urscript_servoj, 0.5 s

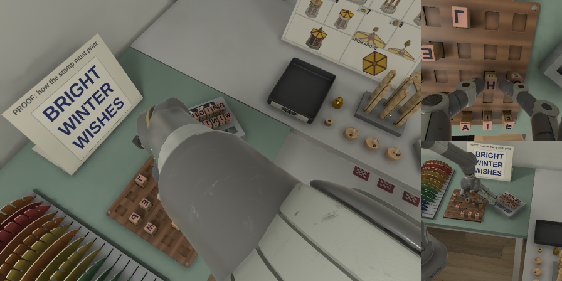R joints -48 44 -37 106 21 46 42, 574 154 39, 4 -6 -100, 48 -87 7, 20, tips 0 -23 176, 30 123 159, 0 21 178, -30 124 157. Torso joints 754. Camera 310 263 749, 40 -28 -87, -51 -86 5
servoj([-0.8308, 0.7756, -0.6413, 1.8518, 0.3738, 0.8079, 0.7319])
rq_move(221)
set_thumb([0.000, -0.023, 0.176])
set_index([0.030, 0.123, 0.159])
set_middle([0.000, 0.021, 0.178])
set_ring([-0.030, 0.124, 0.157])
set_torso([0.754])

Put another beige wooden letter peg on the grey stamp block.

servoj([-0.8255, 0.7842, -0.6362, 1.8479, 0.3792, 0.8073, 0.7322])
rq_move(255)
set_thumb([0.000, -0.002, 0.168])
set_index([0.030, 0.116, 0.164])
set_middle([0.000, -0.011, 0.164])
set_ring([-0.030, 0.117, 0.163])
